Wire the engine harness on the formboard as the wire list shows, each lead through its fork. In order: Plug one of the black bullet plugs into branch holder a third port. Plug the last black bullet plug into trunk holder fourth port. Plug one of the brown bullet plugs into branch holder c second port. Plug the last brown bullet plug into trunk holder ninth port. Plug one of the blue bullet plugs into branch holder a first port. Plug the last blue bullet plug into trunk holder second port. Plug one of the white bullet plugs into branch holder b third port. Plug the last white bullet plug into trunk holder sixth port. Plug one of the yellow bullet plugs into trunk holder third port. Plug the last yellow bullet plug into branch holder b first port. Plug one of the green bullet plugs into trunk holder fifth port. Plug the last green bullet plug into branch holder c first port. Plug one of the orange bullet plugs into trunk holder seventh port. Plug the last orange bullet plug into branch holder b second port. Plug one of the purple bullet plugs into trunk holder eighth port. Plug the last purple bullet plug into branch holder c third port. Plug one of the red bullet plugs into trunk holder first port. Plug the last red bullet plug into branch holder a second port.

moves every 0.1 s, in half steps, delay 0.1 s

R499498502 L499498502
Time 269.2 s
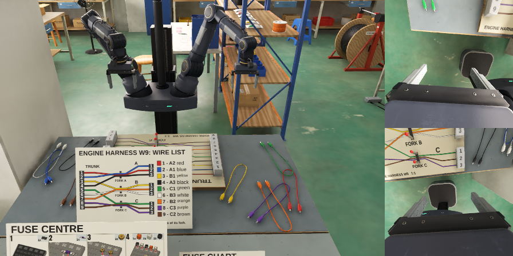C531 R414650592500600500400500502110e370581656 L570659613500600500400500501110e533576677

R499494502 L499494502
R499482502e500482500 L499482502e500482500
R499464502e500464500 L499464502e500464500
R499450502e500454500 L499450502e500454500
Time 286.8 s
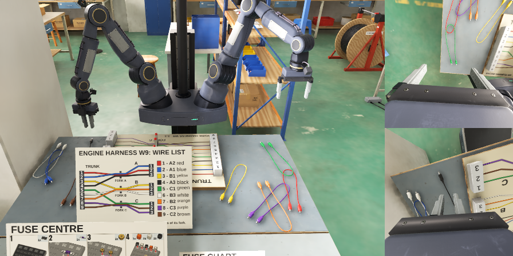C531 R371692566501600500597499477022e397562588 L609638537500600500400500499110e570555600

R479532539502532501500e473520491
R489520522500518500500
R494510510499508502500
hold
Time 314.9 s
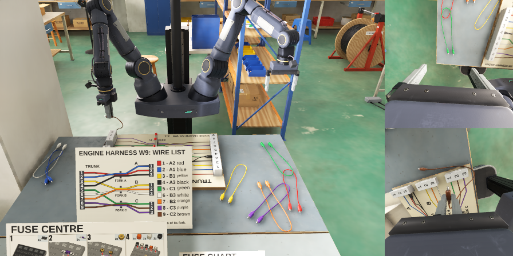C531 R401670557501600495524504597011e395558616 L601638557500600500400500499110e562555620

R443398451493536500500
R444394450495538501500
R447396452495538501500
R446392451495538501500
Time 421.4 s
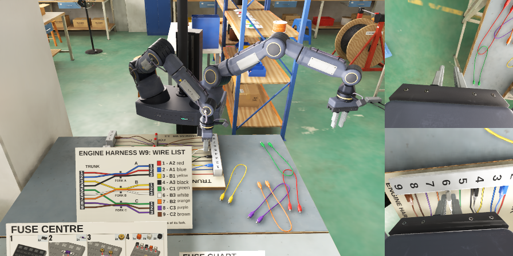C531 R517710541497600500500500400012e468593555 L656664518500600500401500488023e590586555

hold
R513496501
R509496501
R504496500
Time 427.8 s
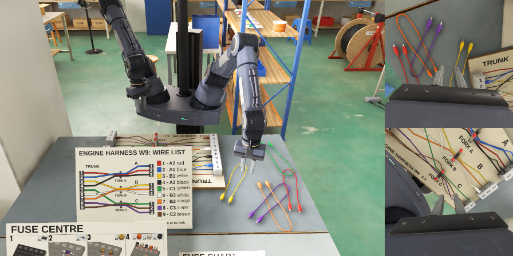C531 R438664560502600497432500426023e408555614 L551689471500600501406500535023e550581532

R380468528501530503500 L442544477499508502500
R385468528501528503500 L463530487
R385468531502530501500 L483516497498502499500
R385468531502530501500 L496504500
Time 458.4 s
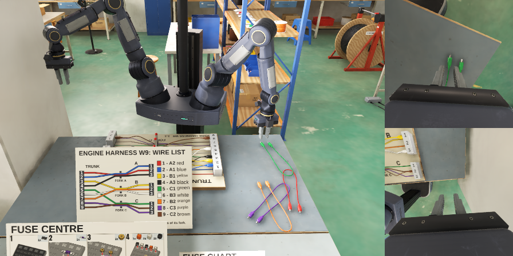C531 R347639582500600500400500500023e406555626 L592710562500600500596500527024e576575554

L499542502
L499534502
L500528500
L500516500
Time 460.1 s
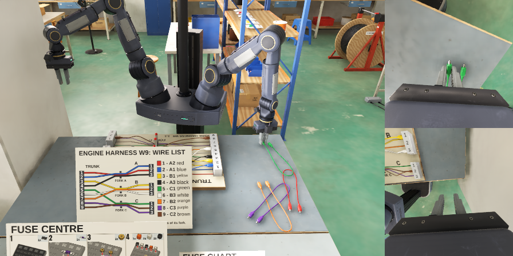C531 R347639581500600500400500500023e406555626 L592711561500600500597500526012e578576555

L484402500500508500500e404420535
L465420495502520501500e421432550
L455436489502530501500e434444558
L440452480500540500500e444456555
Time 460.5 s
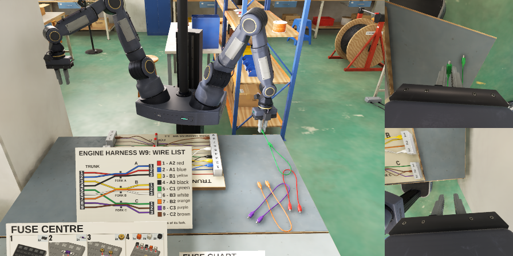C531 R347639582500600500400500500023e406555626 L587695560500600500599500516012e564563561

L422474471500552500500e453472535
L409486466500560500500
L406492466500562500500
L405496468500562500500
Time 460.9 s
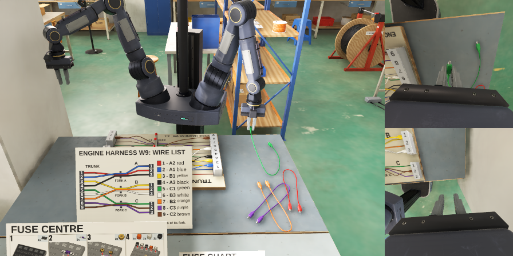C531 R347640582500600500400500500023e406555626 L570689554500600500598500478012e553556569

L403498467499564502500
L406498466499562502500
L406498466499562502500
L407496465499564502500
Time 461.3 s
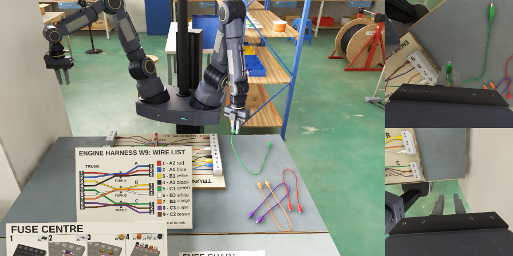C531 R347639582500600500400500500023e406555626 L550689547501600500578499437012e542555567

L407496465501562503500
L407496465501562503500
L402498464499564502500
L407508465499564502500
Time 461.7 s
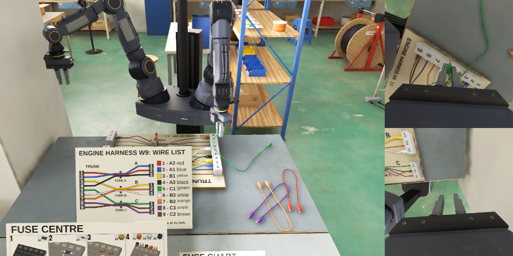C531 R347640582500600500400500500023e406555626 L528688538501600500537500407012e528556564

L414528469501560503500
L436556475501550503500
L465584484499532502500
L490586494499514502500
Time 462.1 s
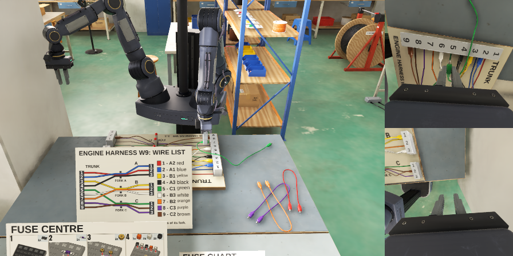C531 R347640582500600500400500500023e406555626 L514700533501600500502500400012e517565550

L503566499
L506538501
L504516500499500502500
L502502501
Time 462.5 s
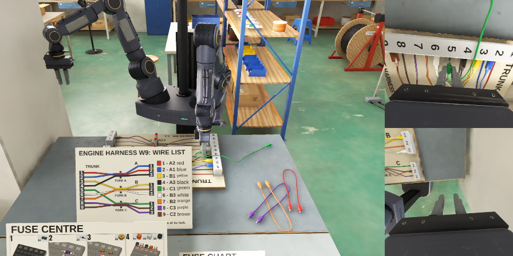C531 R347640582500600500400500500023e406555626 L515709533500600500501500400012e516573540

hold
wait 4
L504500500
hold
hold
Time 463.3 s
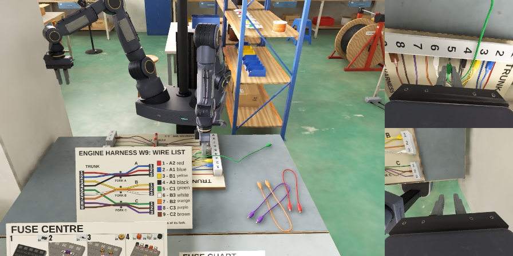C531 R347640582500600500400500500023e406555626 L515709533500600500501500400012e516573540

hold
L506500501
L513500501
L518500501
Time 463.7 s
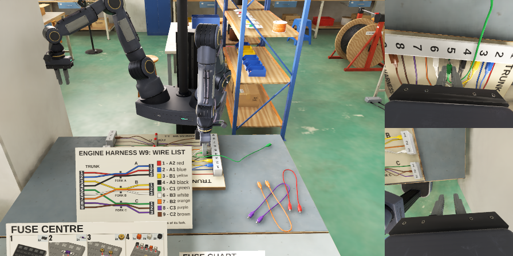C531 R347640582500600500400500500023e406555626 L516709533500600500501500400012e516573540

L518498501
L518498501
L521500501
L523500500
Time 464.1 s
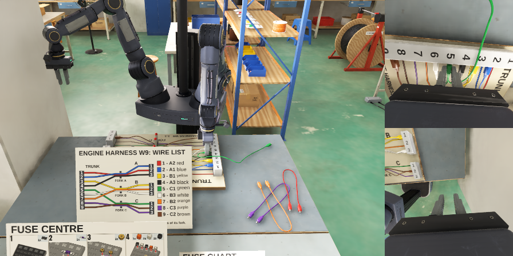C531 R346640582500600500400500500023e406555626 L518709533499600500500500400012e521573539

L525500501
L521500501
L518500501
L512500500
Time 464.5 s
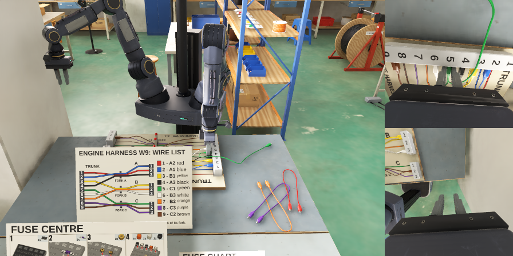C531 R346640582500600500400500500023e406555626 L520709533498600500500500400012e523573538

L504500500
L500500500
L500500500
L500500500
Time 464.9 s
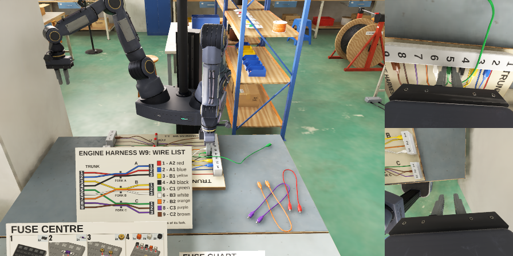C531 R347640581500600500400500499023e406555626 L520709533500600500501500400012e521573539

hold
hold
L500500500500500500514
L500500500500500500512
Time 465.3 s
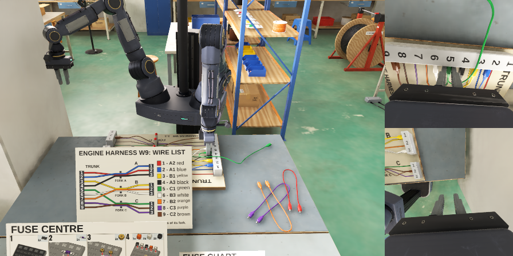C531 R347640582500600500400500500023e406555626 L520709533500600500501500400012e520573539

hold
hold
hold
hold
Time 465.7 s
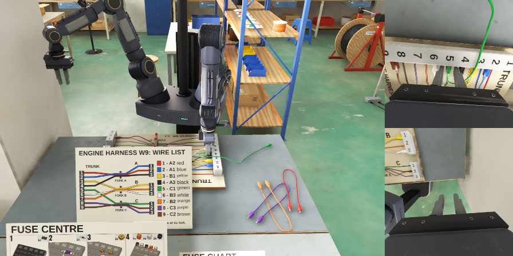C531 R347640582500600500400500500023e406555626 L519709532500600500501500400024e520573539

L501494503
L499474502
L499448502
L508418507e531434584
L522400513500498500500
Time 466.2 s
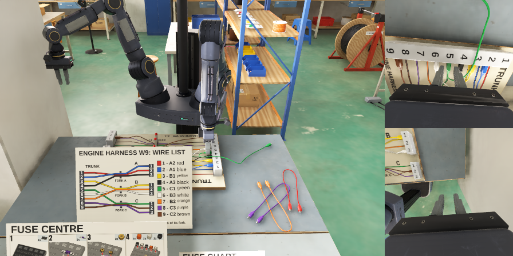C531 R347640582500600500400500500023e406555626 L519702533500600500501500400024e523564549

L559418531500492500500
L592446544500486500500
L613474552500484500500
L618490552500484500500
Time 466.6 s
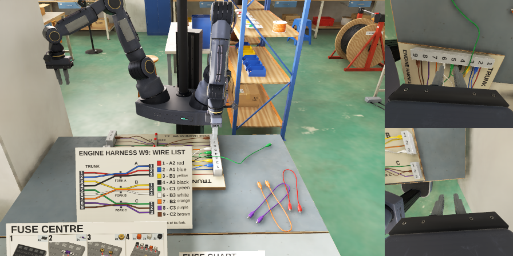C531 R347640582500600500400500500023e406555626 L532687539500600499507499400024e539554568

L620500554501484498500
L620504554501484498500
L620504556501482498500
L621504559501476498500
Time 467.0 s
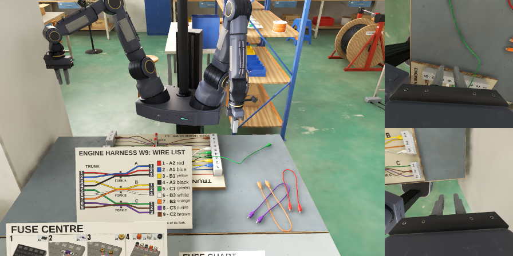C531 R347640582500600500400500500023e406555626 L557687550499600499519499402024e555554578

L612504565502468497500
L604506572502460497500
L598506578501452498500
L595506578501446498500
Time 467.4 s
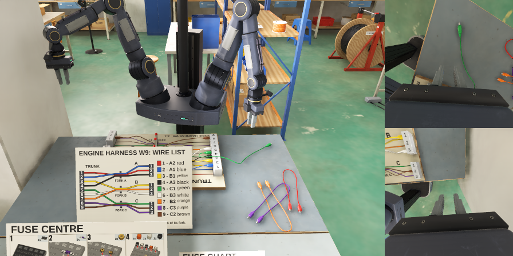C531 R347640582500600500400500500023e406555626 L579687564499600499543500410024e560555582

L585512572501450498500
L576518564501454498500
L552528545501468498500
L529534525501482498500
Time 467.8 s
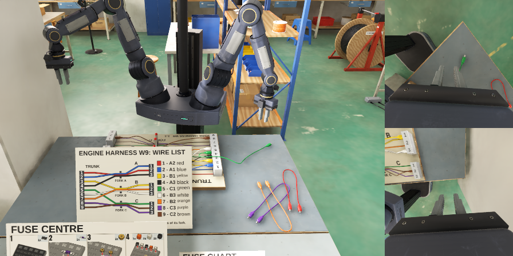C531 R347639582500600500400500500023e406555626 L594689577499600499569500428024e564558575

L510524511
hold
L499500502
L500500500500500500500
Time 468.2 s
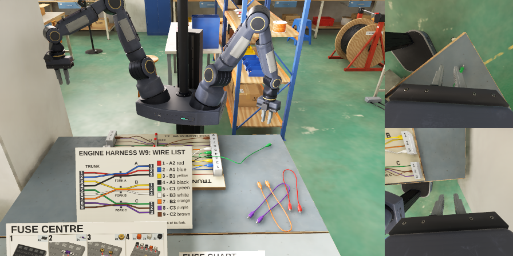C531 R347639582500600500400500500023e406555626 L597694580500600500574500433024e570563570

hold
B500500498
B497503489
L499498502 B491508473
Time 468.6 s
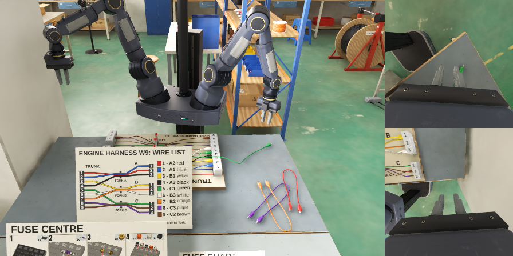C531 R347639582500600500400500500023e407555627 L597694579500600500574500433024e570563569

B485515456
B481519445
B479521439
B480519441
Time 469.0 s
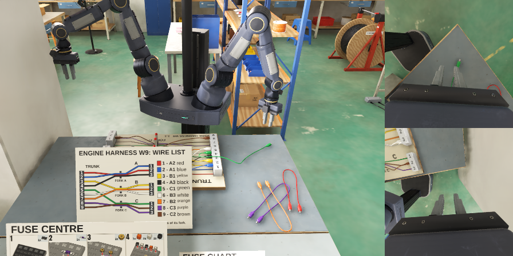C531 R351639606500600500401500514023e417555645 L598694570500600500565500424024e570563563

B484516451
B489511466
B495505485
hold
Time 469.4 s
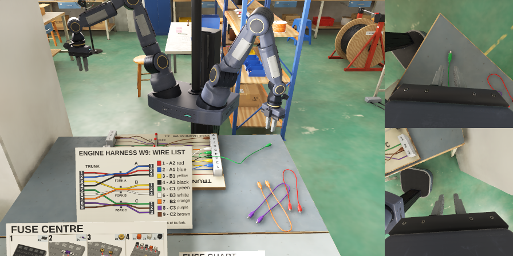C531 R358639628500600499403500526023e426555655 L599694560500600500554500416024e570563558

hold
hold
hold
hold
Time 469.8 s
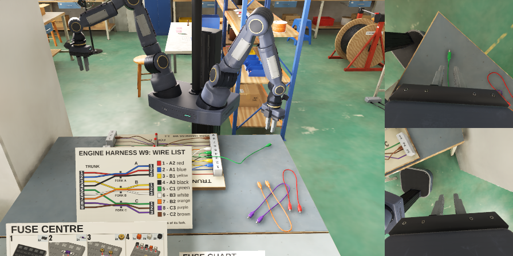C531 R357640628500600500403500526023e426555655 L598694560500600500554500416024e570563558

L503528502
L505556503
L507574504
L506572501500498500500
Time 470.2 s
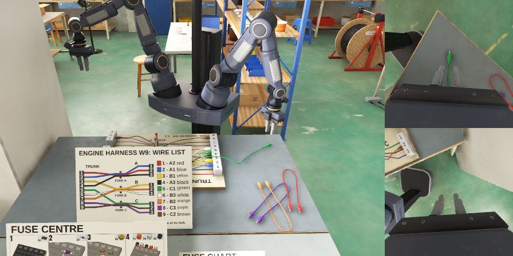C531 R357639628500600500403500526023e426555655 L599702560500600500554500416024e579570553

L503568502
L500554504
L500544504
L501534503
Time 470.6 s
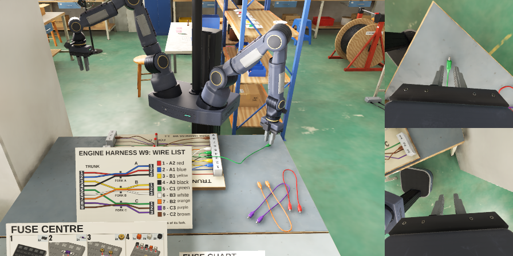C531 R357639628500600500403500526023e426555655 L599716561500600501555501417024e594580555

L502518501
hold
hold
hold
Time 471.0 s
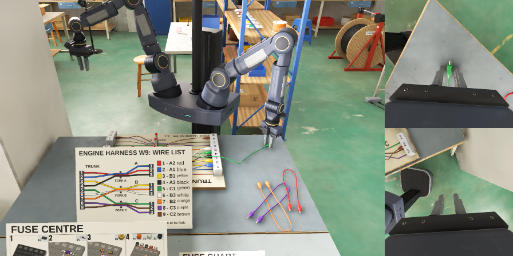C531 R357639628500600500403500526023e426555655 L599719561500600500555500417024e598582559

L500500500
L500500500500500500477
hold
hold
hold
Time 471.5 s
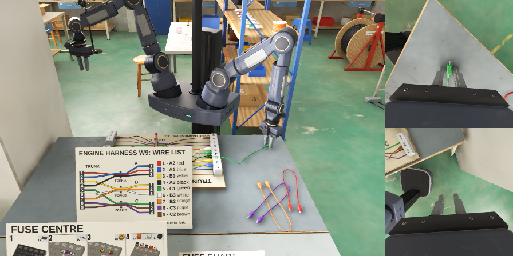C531 R357639628500600500403500526023e426555655 L599719561500600500555500417016e598582559

hold
hold
L499488502
L499466502
